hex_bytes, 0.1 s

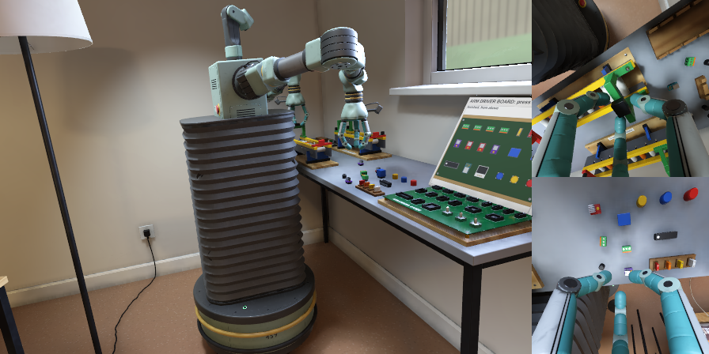R 294 233 1280, 0 100 0, -36 0 -93, 30, tips 0 -23 147, 20 11 147, -20 12 146. L 135 198 1821, 0 100 -2, -26 2 97, 35, tips 0 25 146, 23 -13 146, -22 -13 146. Base. Camera 1093, -2 24 97, 100 10 0

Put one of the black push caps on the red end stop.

77A7A5856800800800CAB8008008008008008008008008007AD8447AB7FF8027F3C0B80080A80D80080080080380380D800800800
